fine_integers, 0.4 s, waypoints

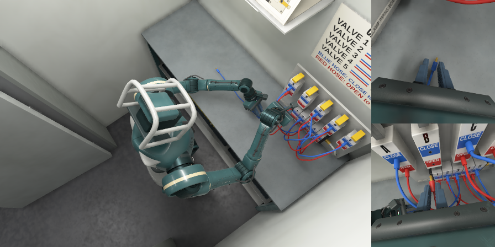R 603 -66 263, 68 19 -71, 27 -96 0, 11. L 549 41 48, 25 -52 -81, -90 -44 1, 21. Base. Camera 130 -373 1393, 1 36 -93, 93 -34 -12
60349,-6588,26285,-27831,-3803,-11447,1143,54936,4093,4760,23084,-14274,7351,2133,0,0,0

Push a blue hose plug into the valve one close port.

64111,-6576,23476,-28710,-3564,-9956,8,54949,4127,4768,23077,-14268,7351,2133,3,-8,0
